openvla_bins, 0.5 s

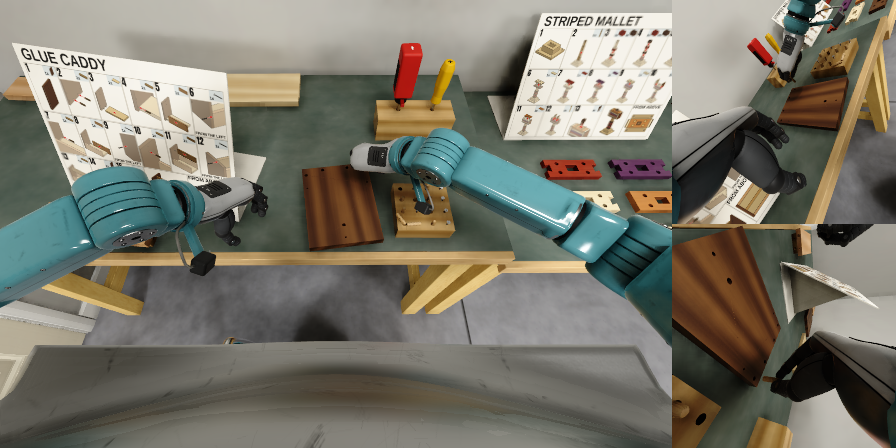R 75 -139 646, 11 -20 97, -99 -15 8, 0, tips 15 39 125, 16 58 125, 7 44 68. L -157 1 515, 0 47 89, -50 77 -40, 52, tips 15 -14 124, 21 -80 125, 4 -81 125. Base. Head 0 62. Camera 1384, 0 -47 -88

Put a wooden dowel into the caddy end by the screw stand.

98 119 150 128 128 128 0 128 128 128 128 128 128 128 128 128 128 128 128 128 128 128 139 128 128 128 128 128 128 128 128 128 128 128 128 128 128
